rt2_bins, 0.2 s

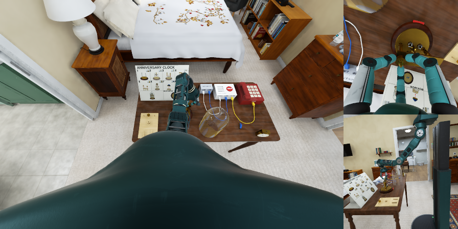R 557 -158 158, 0 1 -100, 21 98 1, 25, tips 0 -21 152, 18 11 153, -18 10 152. Base. Head -3 62. Camera 94 -3 877, 46 -2 -89, -5 -100 0

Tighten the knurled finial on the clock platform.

0 127 128 128 129 129 207 206 128 128 128 128 128 128 128 128 128 128 128 128 128 128
